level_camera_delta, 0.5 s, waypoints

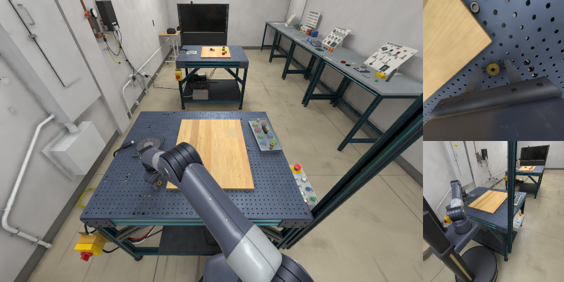R -279 759 485, 0 100 -1, -38 -1 -92, 50. Base. Head 0 43. Camera 776, 0 68 73, 100 0 0

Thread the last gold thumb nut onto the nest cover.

R500500500501500499456 B500500500
